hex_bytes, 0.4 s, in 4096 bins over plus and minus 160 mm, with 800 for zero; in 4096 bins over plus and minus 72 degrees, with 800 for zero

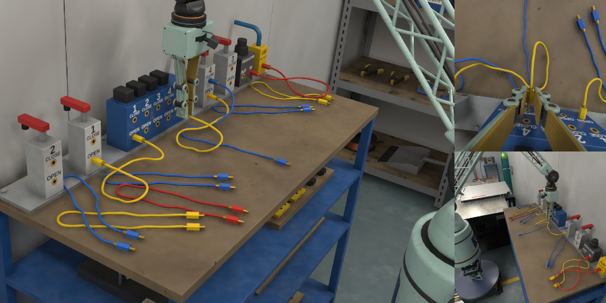R -52 731 1548, 2 100 -1, -52 0 -86, 15. Base. Camera 823, 4 48 87, 100 -9 0

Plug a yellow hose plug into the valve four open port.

7A37FE9188027FC800FF3800800800
